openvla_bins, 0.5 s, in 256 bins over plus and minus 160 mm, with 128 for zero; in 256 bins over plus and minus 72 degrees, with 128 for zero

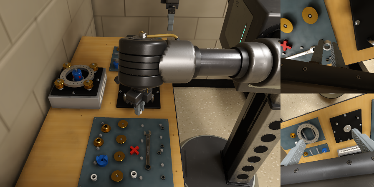R 125 -304 933, 0 73 68, -10 68 -73, 110. L -3 65 887, -1 73 68, 56 -56 60, 19. Base. Camera 727, 0 -73 -68

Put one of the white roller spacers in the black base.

128 128 128 128 128 128 255 158 81 168 128 150 148 0 128 128 128
